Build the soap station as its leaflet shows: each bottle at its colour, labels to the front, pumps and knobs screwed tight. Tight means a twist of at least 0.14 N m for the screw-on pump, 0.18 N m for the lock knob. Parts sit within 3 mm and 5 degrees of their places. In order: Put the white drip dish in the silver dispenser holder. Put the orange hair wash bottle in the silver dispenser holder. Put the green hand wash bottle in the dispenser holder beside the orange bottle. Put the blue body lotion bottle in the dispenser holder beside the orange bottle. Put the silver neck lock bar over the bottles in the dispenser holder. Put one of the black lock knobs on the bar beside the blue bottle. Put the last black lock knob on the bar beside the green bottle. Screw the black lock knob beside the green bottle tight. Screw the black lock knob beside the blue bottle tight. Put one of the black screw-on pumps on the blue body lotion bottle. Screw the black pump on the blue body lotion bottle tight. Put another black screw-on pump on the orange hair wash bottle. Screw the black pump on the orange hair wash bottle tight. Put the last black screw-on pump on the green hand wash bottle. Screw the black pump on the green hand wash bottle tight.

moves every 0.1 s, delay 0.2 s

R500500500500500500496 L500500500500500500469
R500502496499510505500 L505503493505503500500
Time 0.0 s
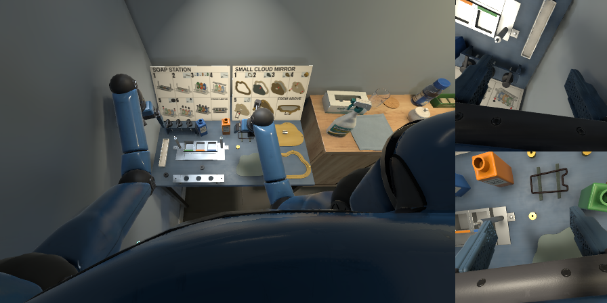C563 R523681371485591539599513508094e548650273 L418665362500600500403500475094e435631288

R501504490497525514489 L513507482511509500460
R502506484495537521500 L519511468515512500460
R502507482494543525482 L521513456516511499460
R502507481492545527500 L522515449516511499463
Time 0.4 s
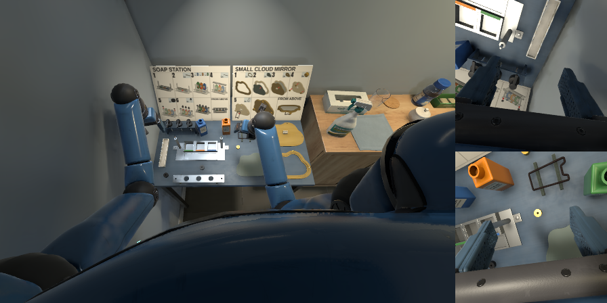C563 R523683368483590540597523490094e549650269 L421666358500600508402502481076e437637280

R502508481491546527495 L521516448516510499471
R502509481491546528500 L521517449515510499500
R502509481490545528496 L521517450515509499497
R502508482489544529500 L522516450516509500500
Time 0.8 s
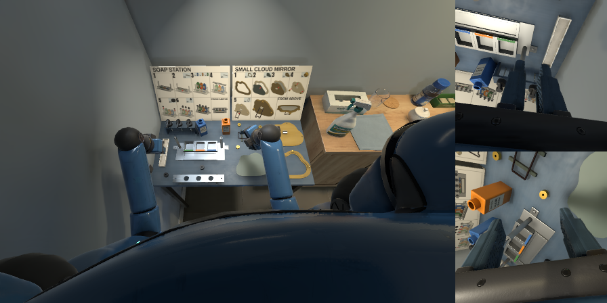C563 R523686361476587543553549431071e551651259 L430673338504595532400505499018e444649248

R503509482489544529500 L522515450517509500500
R503509481489544529500 L519513456515507501500
R503508482489544530500 L515510465511505501500
R503508485489539528500 L510506478507503501500
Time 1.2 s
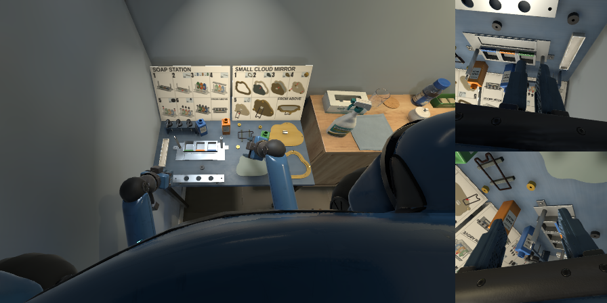C563 R525691352469582549466539414067e553649246 L441680314511583555401503515015e453647209

R502507488490532524503
R501505492494521516500
R500503497497509507500
L500501500
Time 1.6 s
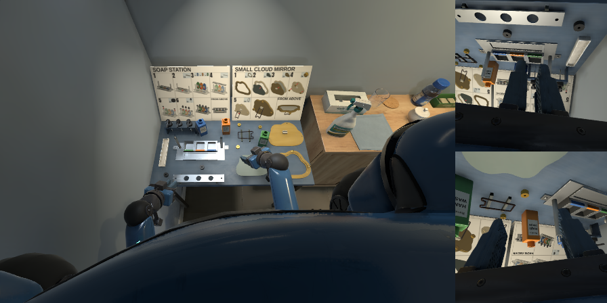C563 R526694345466577555417503444067e554647235 L445682306512577562402499519015e457640192

R500500500500499499503
R500499499500499499496
R500499499500500500500
hold
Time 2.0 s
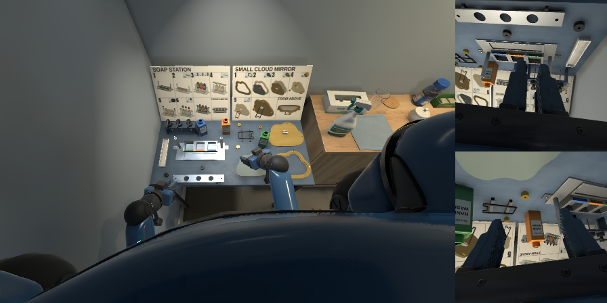C563 R526694345466577555415500447070e554646233 L445683306512578562402500519015e457640192

hold
B501500499
B506501491
B516503477
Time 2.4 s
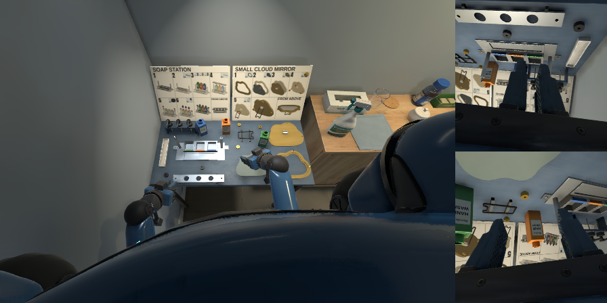C563 R526694345466577555415500448066e554646233 L445683306512578562402500519015e457640192

B525505464
B531506455
B534506451
B533506452
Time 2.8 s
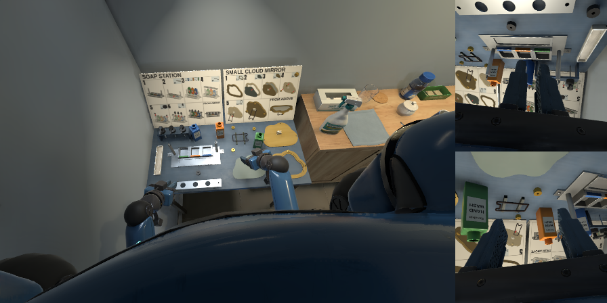C563 R526694345466576555415500448066e554647234 L444682307512577562402499519015e458640191

R501500500 B528505459
B520504470
B510502484
hold
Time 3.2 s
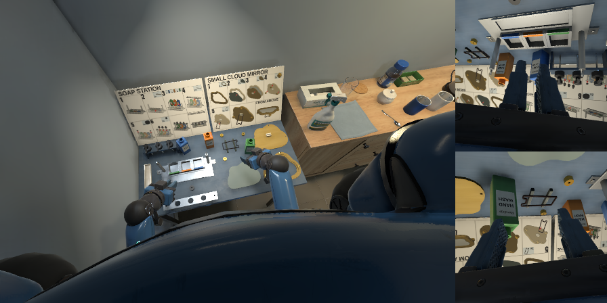C563 R526694344466577554415500448066e555646231 L445683305512578561402500519015e459640189

hold
hold
hold
hold
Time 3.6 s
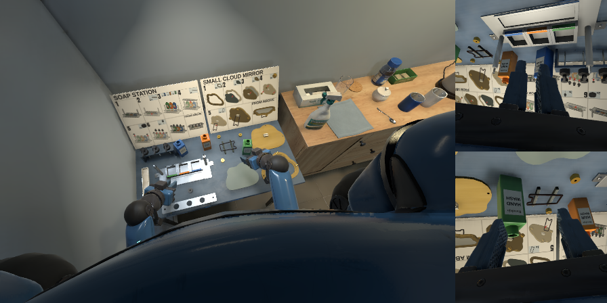C563 R526694345466576555415500448066e554647234 L445683306512578562402500519015e457640193

hold
hold
hold
L491504502498487491500
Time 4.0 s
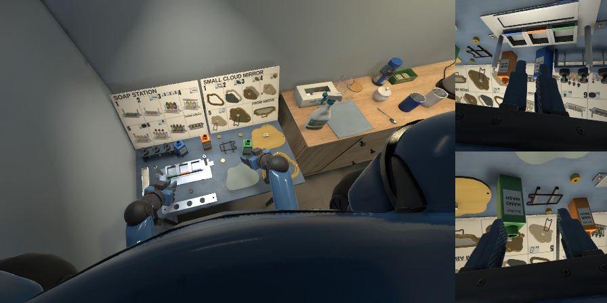C563 R526694345466577555415500448066e554646233 L445683306512578562402500519015e457640191

L482510506497472482500
L477514510497463476500
L475515511497457472500
L475514510497455470500
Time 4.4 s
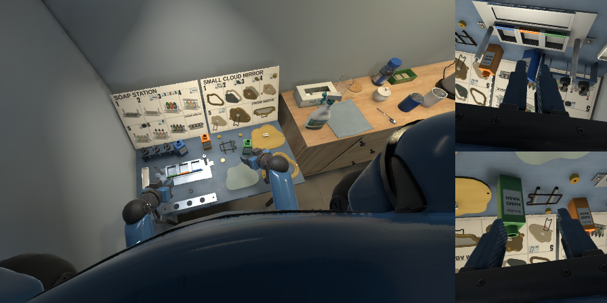C563 R526694345466577555415500448066e554647234 L440686308509578562402518491015e459641195

L476514509498455470500
L476515509499455470500
L475516509499455470500
L475516509499455470500
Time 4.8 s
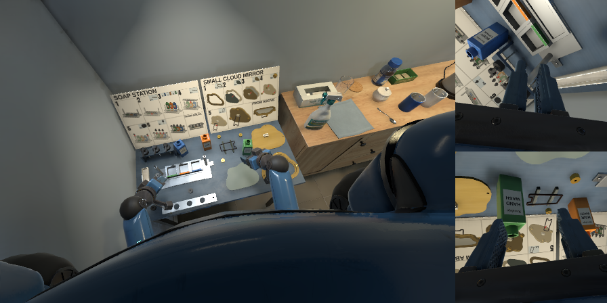C563 R526694345466577555415500448066e554646233 L429693312501578563446554435015e461644201

L476516508500455469500
L477516508501454469500
L477515508502454469500
L477514507503455470500
